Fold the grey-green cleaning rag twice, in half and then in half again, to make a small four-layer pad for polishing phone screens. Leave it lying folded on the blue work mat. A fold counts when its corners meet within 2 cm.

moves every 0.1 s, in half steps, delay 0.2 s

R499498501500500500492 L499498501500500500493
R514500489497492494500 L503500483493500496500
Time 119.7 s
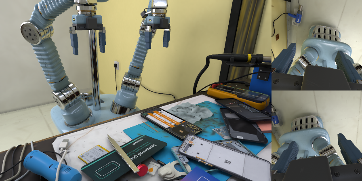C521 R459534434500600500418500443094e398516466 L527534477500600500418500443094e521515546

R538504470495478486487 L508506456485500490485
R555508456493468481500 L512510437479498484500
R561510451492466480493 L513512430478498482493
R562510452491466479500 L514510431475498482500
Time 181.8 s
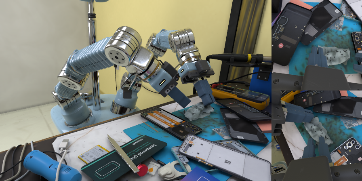C521 R537557376573567514518500402013e447550424 L557561382529571436409500459002e529533498

R515526516
R510524510
R501516504
R492510497
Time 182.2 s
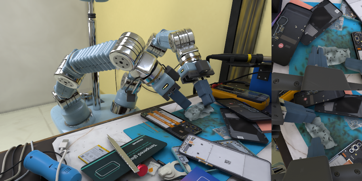C521 R540561379573567514518500402000e443548424 L557561382529571436409500459002e529533498

R483504491
R480502491
R486502494
hold
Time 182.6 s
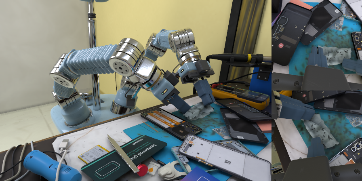C521 R539564378573567514518500402000e440547423 L557560382529571436409500459002e529533498

hold
hold
hold
R499498501
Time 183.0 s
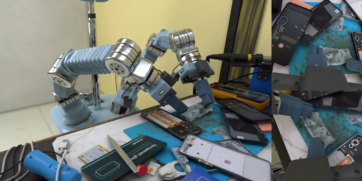C521 R537564377573567514518500402000e439547423 L557561382529571436409500459002e529533498

R506484500500504500500
R516470499500508500500
R531466498499516499500
R544476500500520497500
R541498502500516497500
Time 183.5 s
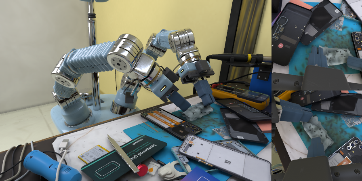C521 R541560377574566509512500401000e444548424 L557561382529571436409500459002e529533498

R531516506499510499500
R515524505
R504520504
R499512501500500500500
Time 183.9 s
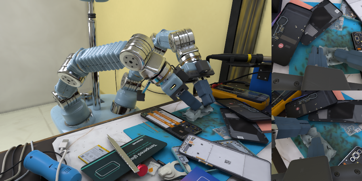C521 R547562377575566503504500400000e445547426 L557561382529571436409500459002e529533498

hold
R500500503
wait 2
R489500491
R478498480
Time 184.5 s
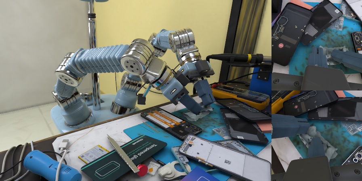C521 R547564377576565503504500400000e444547425 L557561382529571436409500459002e529533498

R471494475
R468488475
R457468481
R444450484
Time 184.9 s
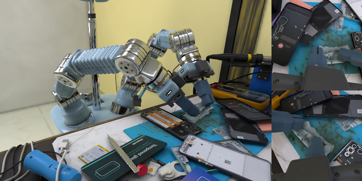C521 R543563373575566503504500400000e443548424 L557561382529571436409500459002e529533498

R421446484
R403458482500498500540
R393470480500496500540
R390480480500494503540
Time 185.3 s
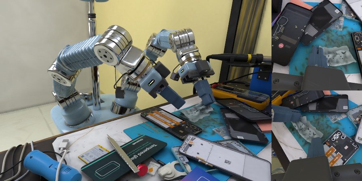C521 R530555369575566503504500400000e439546424 L557561382529571436409500459002e529533498

R387488480501492504540
R387492480501492504540
R389494479500492503540
R396496480498492504534
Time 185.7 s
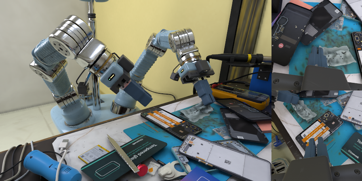C521 R504551363574567507509500400022e422542423 L557561382529571436409500459002e529533498

R432496490
R476498498
R498498504500498500500
hold
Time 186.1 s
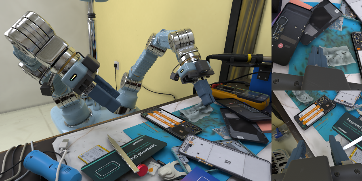C521 R490551360573568509512500401056e416542422 L557561382529571436409500459002e529533498

hold
hold
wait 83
L493484496505498487500
L483472488511498476500
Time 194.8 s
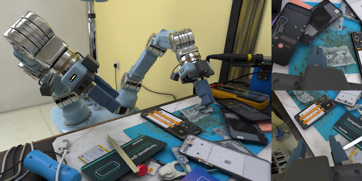C521 R490551360573568509513500401056e416542422 L557561382529571436409500459002e529533498

L472466479514498468500
L469468477512498466500
L464472474509498466500
L462474475508500468500
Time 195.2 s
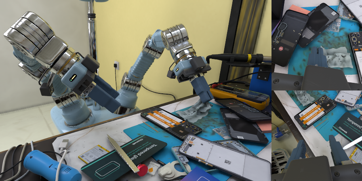C521 R490551360573568509513500401056e416542422 L554556379541570441411518459002e520536489

L474484484505500479500
R500496503 L490492496
hold
hold
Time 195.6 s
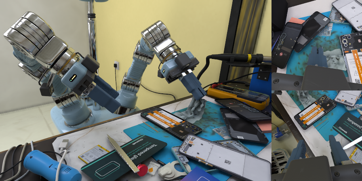C521 R490551360573568509513500401056e416542422 L548552374553564445416536460002e512540483

hold
hold
hold
L503498503
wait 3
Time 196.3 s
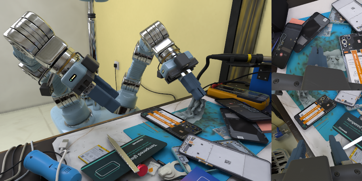C521 R490551360573568509513500401056e416542422 L548552374554564445416536460002e512540483

R528500509500502500489 L504498504495502513500
R555502517500506497478 L508498506488502525500
R570502522500506497500e513498505 L511498509486502532500
R566500520500508497485 L508498509486504532500
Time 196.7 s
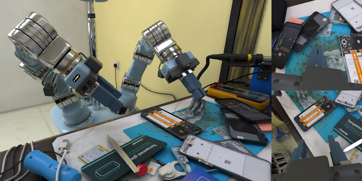C521 R496552362573567508511500401038e417541422 L549553374548566442413527459002e515539484

R567502519500508497500 L510500507486504532500
R569502520499508496489 L510500507486504532500
R570504519499506496500 L506498506491502525500
R574506520500506497497 L504496504494502517500
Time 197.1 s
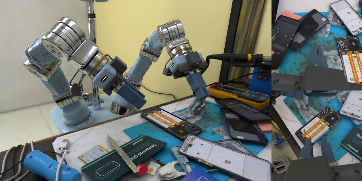C521 R510553365575566504506500400011e420540424 L550553375531569435409503460002e523537490

R570508519500504497500
R563508514500504497500 L501496504
R555512511
R552512511500500500494
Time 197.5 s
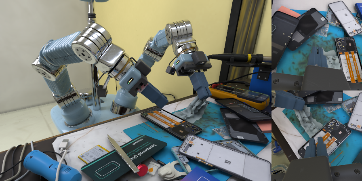C521 R523555368576565503503500400007e426541424 L551553376525570433408495460002e525537491

R552512511
R549512511
R531506506
hold
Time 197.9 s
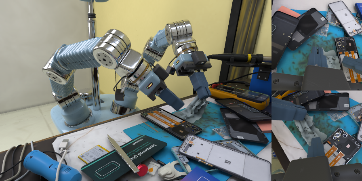C521 R534558370576565503503501400000e435544423 L551553376525570433408495460002e525537491

hold
hold
hold
hold
hold
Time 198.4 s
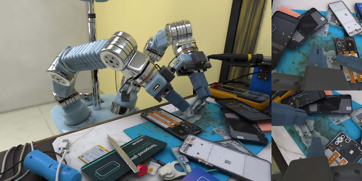C521 R536559371576564502503500400000e438546423 L551553376525570433408495460002e525537491

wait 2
R506510503
R510524502
R510526499
R507518499
R509508495
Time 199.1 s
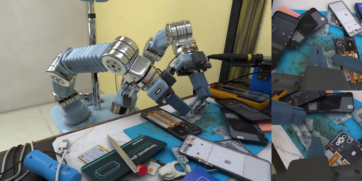C521 R538562371576564502503500400000e438546423 L551553376525570433408495460002e525537491

R510502488
R512502483
R509502486
R506502492
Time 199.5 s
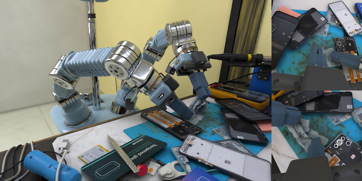C521 R540564368577564503503500400000e442550422 L551553376525570433408495460002e525537491

hold
hold
hold
hold
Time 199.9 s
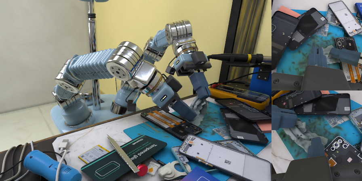C521 R541564367577564503503500400000e445552422 L551553376525570433408495460002e525537491

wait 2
R496486504 L504498502497500506500
R491472508 L507498502496500510500
R482470522 L507498504496500507500
R475478529
R478488523 L497496503499500501500
L499496501
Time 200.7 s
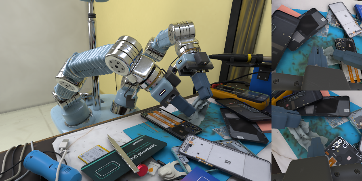C521 R539560368576564502503500400000e443550423 L552553376522569431409490461002e526537492

R498498504500500500500
hold
hold
hold
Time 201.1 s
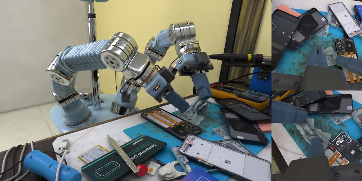C521 R537559371576564502503500400000e437545424 L552553376522569431409489461002e527537492

hold
hold
hold
L499498501
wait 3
R504510499
R510520496
R514518495
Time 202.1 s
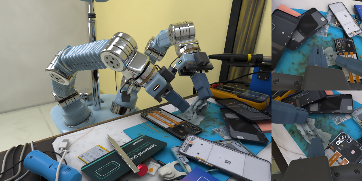C521 R537559371577564502503500400000e437545424 L552553376522569431409490461002e527537492

R513508496
R511502495
R512498492
hold
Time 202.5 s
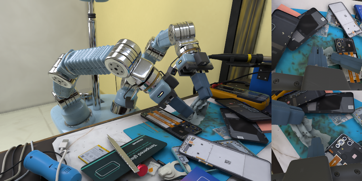C521 R539563370576564502503500400000e439547423 L552553376522569431409490461002e527537492

R503498500
hold
hold
hold
R498500507 L503502506500498500500
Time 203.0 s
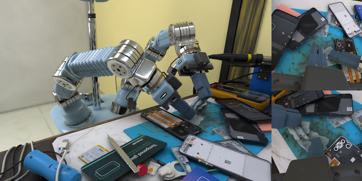C521 R541563369576564502503500400000e443550422 L552553376522569431409490461002e527537492

R497504511 L507508513501496501500
R497504517 L511518517504494502500
R497502520 L514524520504492502500
R497502520 L514532520504490502500
R497500520 L512528519503490503500
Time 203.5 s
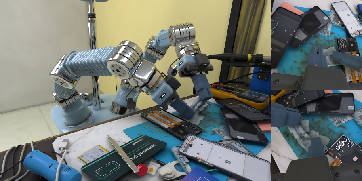C521 R540564371577564502503500400000e439547423 L553556378524570433410490458002e528535495

R497488514 L505518511
R494474511
R491468517
R487472524 L500496503
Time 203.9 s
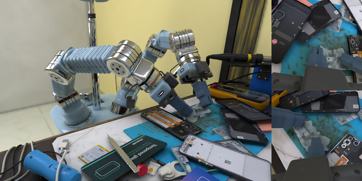C521 R540562373577564502503500400000e437544424 L555562381526572435413489453002e528534497

R490484518
R494492508
hold
hold
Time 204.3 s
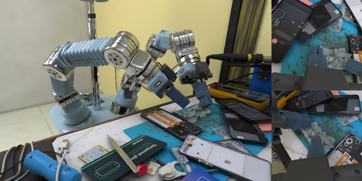C521 R538558377577564502503500400000e434541426 L555562381526572435412489453002e528534497

hold
hold
hold
R500496500
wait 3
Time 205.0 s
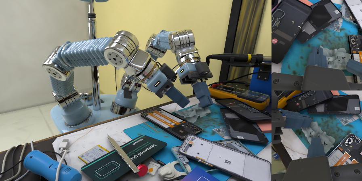C521 R538558376577564502503500400000e434542426 L555562381526572435412489453002e528534497

R500508503
R503520503
R504522499
R509512495
R510504490
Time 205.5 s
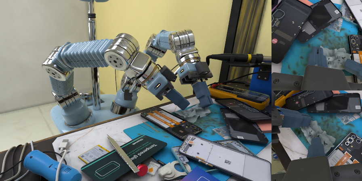C521 R538561376576564502503500400000e434542425 L555562381526572435412489453002e528534497

R513500490
R513498488
R512498489
R507498493
